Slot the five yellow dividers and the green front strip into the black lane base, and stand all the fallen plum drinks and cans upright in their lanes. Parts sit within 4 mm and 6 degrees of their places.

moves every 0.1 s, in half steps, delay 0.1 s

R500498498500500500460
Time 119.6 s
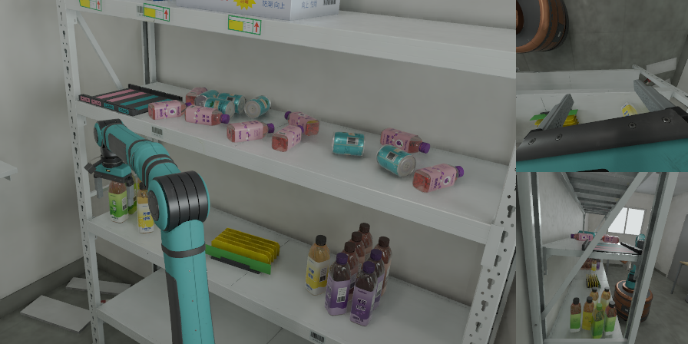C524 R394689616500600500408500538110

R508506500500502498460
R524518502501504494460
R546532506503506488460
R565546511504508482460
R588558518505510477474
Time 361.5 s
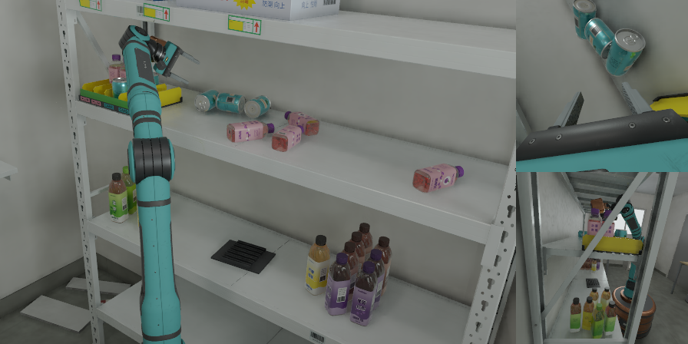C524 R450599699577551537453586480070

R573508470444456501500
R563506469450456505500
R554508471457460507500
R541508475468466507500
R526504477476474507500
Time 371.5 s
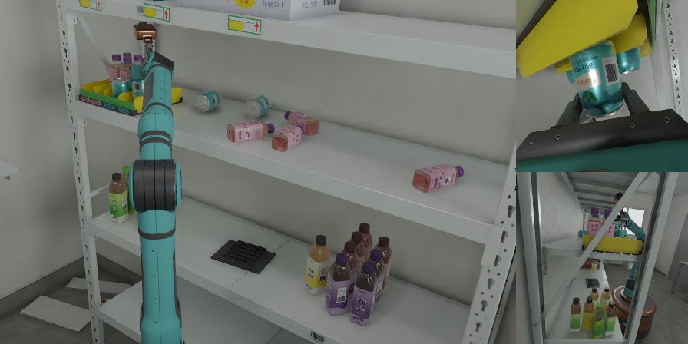C524 R403602693455530584412500453065

R560494579502500500500
R562494580
R556498577
R545506564
R531516544
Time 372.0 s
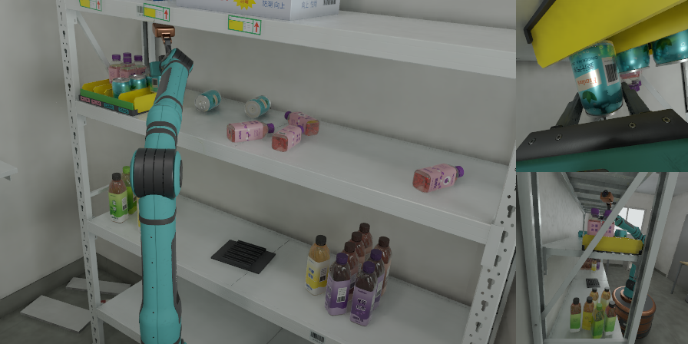C524 R415602711455530584412500452065

R521530523
R514536509
R510540502
R504538501
R502530499
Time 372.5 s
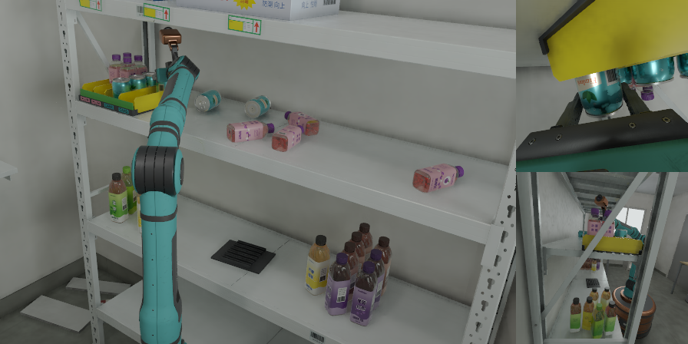C524 R418609716455529584412500453065

R502520499
hold
hold
hold
R500502498498500500514
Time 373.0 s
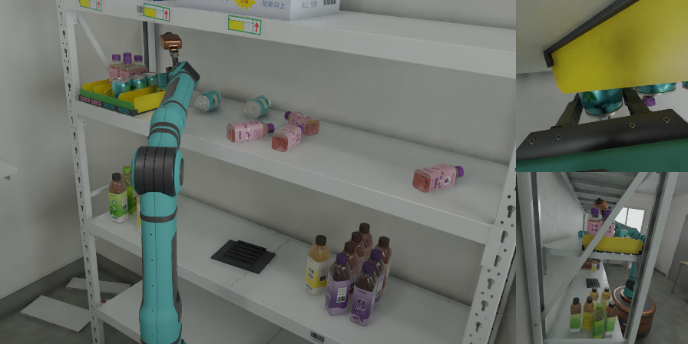C524 R418612716455529584412500453065

R500502498498500500505
hold
hold
R502494492
R509484479
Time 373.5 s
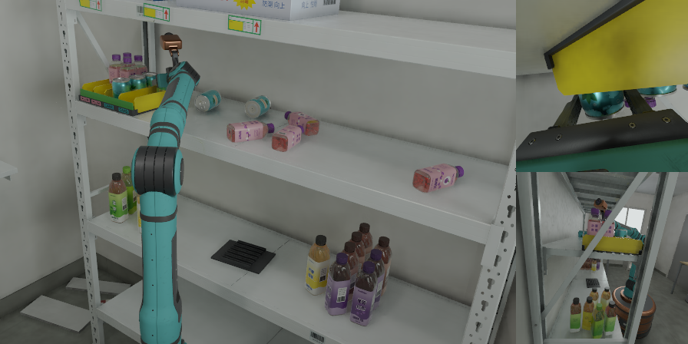C524 R418613716455530584412500453070

R518474465
R523464452
R527460447
R526460449501498496500
R523462452502496490500
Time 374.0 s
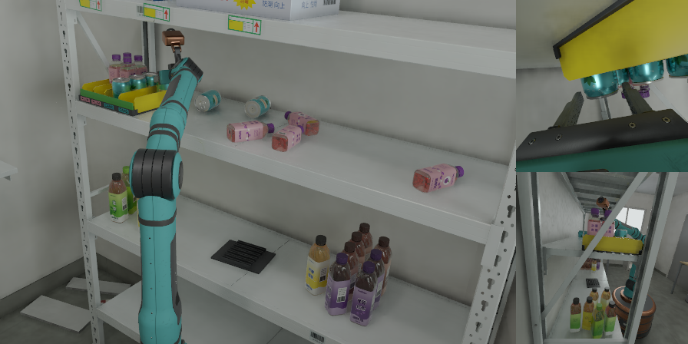C524 R422608709455530584412500452070

R516472458505492479500
R510482465508488467500
R505490470511484453500
R506494473513478443500
R506498473513474433500
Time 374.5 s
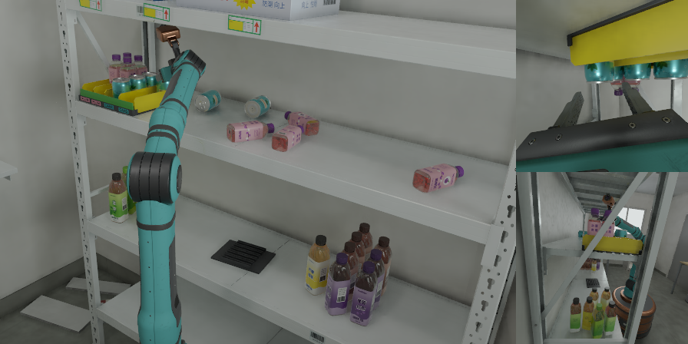C524 R425603701455535582418521446070

R508502473514470429500
R512506474513468427500
R516510473511468427500
R520514474506468428500
R525516473505466427500
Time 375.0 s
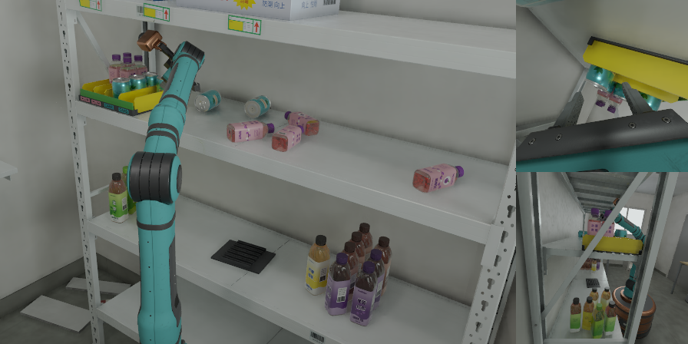C524 R427605696460550577454561436070

R528516476502464429500
R530516476502462429500
R533514475500462428500
R537514474498462430500
R541514475496462429500
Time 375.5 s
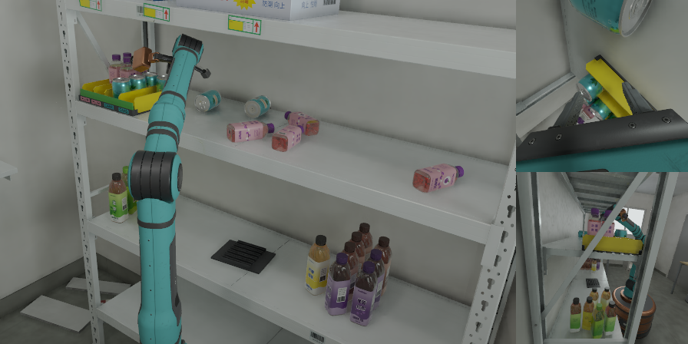C524 R433609692471566569509574433070

R547514476493462431500
R549510476491462432500
R551506477490462436500
R550502479489466440500
R550500481490468446500
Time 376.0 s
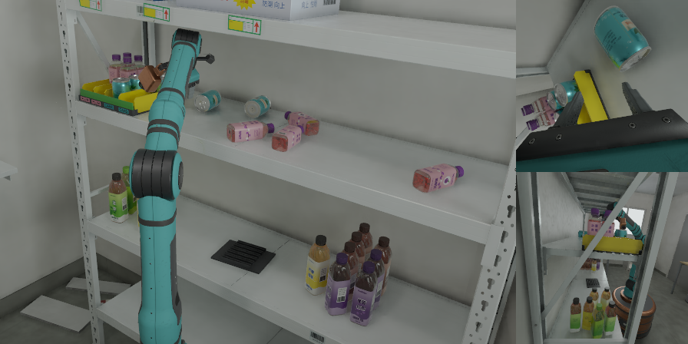C524 R443611687489579560560554441070

R549496485489472450500
R546492486490474453500
R543488490490474455500
R541484491491476457500
R536482494492480463500
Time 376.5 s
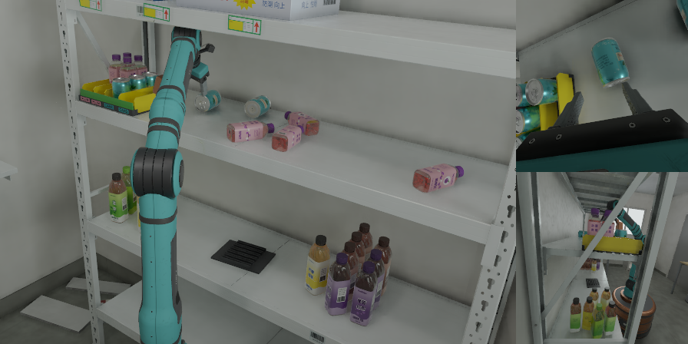C524 R453610684506584554586524454070

R528486496494486472500
R517488496498492483500
hold
hold
R501498496500500500500
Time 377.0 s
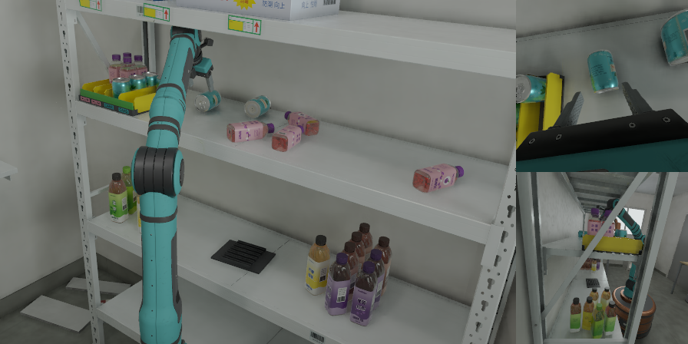C524 R457608684515584553592508461070

R500498498
hold
R502504499496500501515
R506516501489498502500
R506528508481498502500
R507534512475498500500
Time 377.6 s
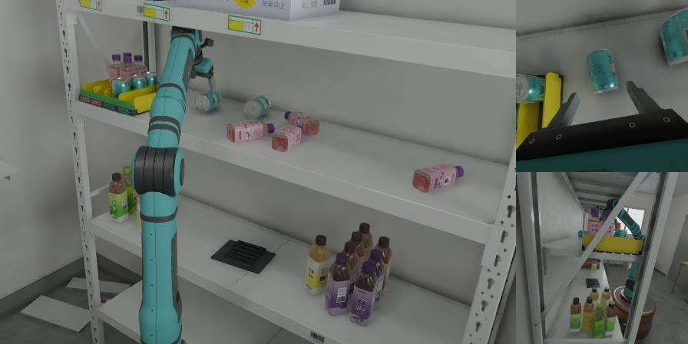C524 R458609684514585551592508461085

R507538516473498500500
R507540516475498500500
R507542514479498501500
R507544512485498501500
R506542510489500502500
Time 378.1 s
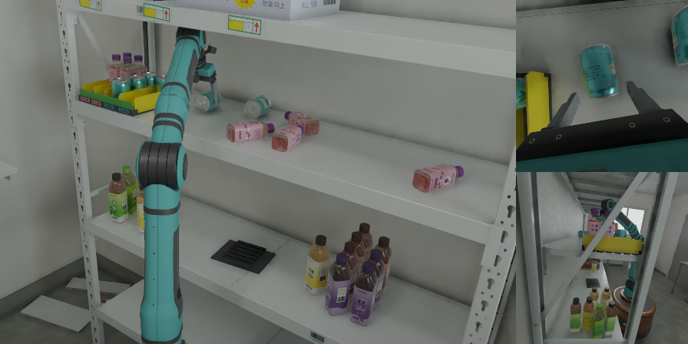C524 R459618688513592536593501462085

R504538509
R501526506
hold
R500502498
hold
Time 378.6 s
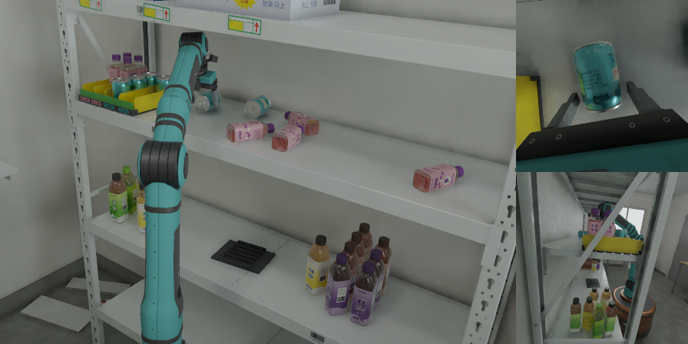C524 R459625690513594531593500462085

hold
R500498498500500500460
R500498498500500500460
R500498498500500500460
R500498498500500500490
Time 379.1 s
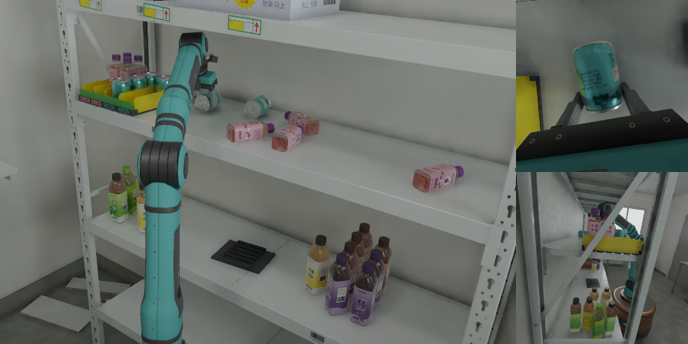C524 R459625690513594531593500462065

R500490498500500500490
R500476498502500500490
R498462500505506503500
R490452500513514507500
R481452502516522510500
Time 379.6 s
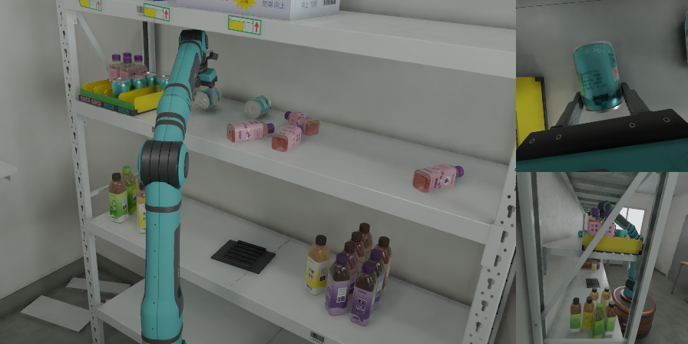C524 R459622691512594532592502460065

R477456501520524513500
R482466500516520510500
R490480500511512507500
hold
R500494498
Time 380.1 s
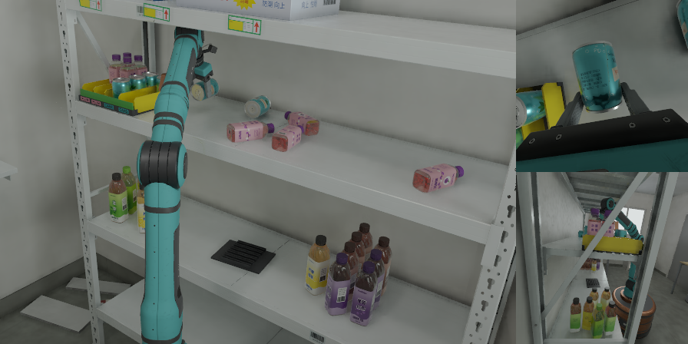C524 R456616691511591540585512449065

hold
hold
hold
R494488499505508503500
R487480501512516509500
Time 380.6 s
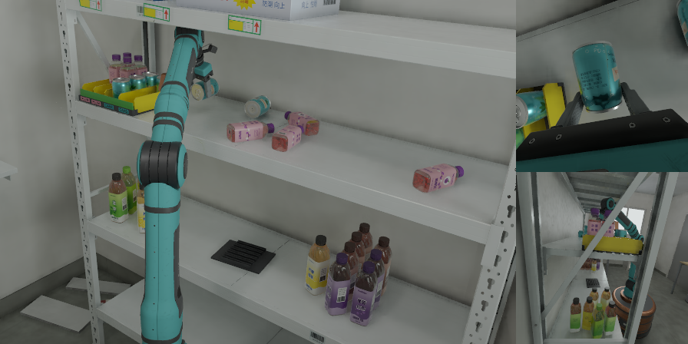C524 R456615691511591540585513449065

R477472503519528517500
R468468505523536524500
R463470508524542528500
R459474509525546533500
R457482510524550536500
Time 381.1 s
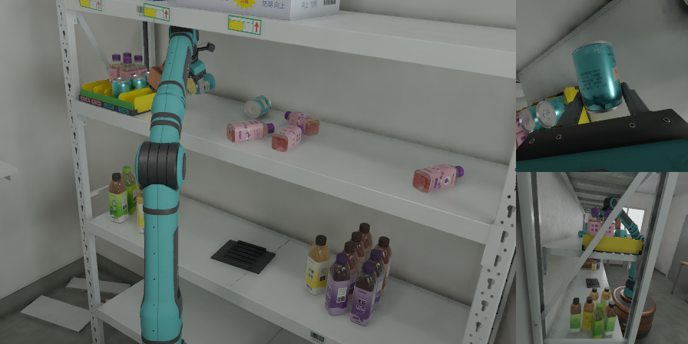C524 R450611693509586549568531433065

R455488510524554538500
R455492508524556538500
R456496504522556538500
R457498498522556536500
R459500492521556534500
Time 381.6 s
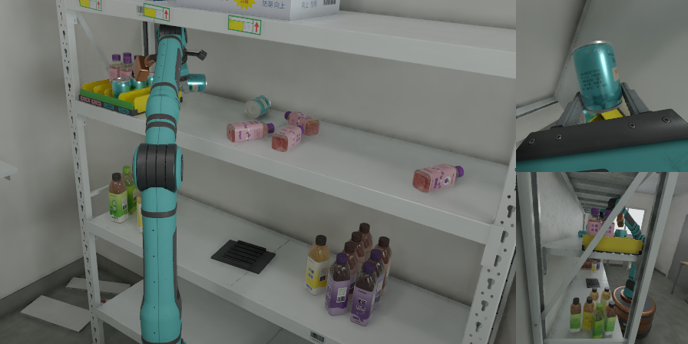C524 R440609695508580560525556421065

R459498480522556530500
R460494470520554527500
R458490460521554525500
R454486450521552525500
R450480441522550528500
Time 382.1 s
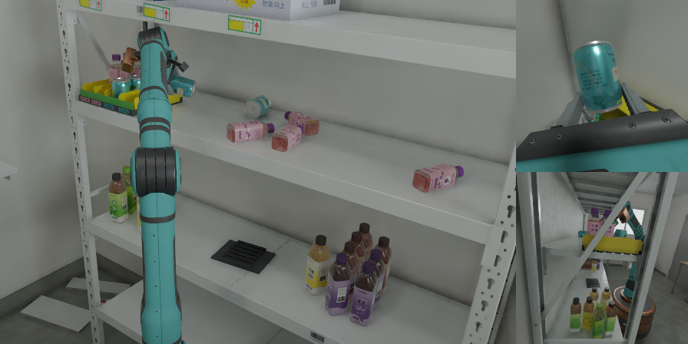C524 R431609691518573566480568429065

R444474434523548532500
R437470426524546536500
R426468421525546543500
R420472418524546549500
R419476416523546551500
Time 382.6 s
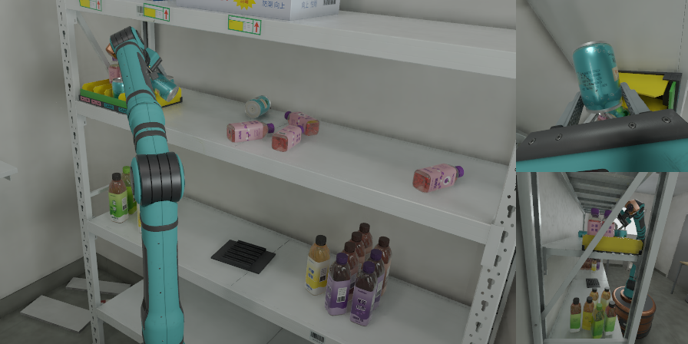C524 R418604677524567570441567455065

R419482424523542552500
R421488433522540554500
R422494445522536554500
R422496455520534554500
R423496460520530554500
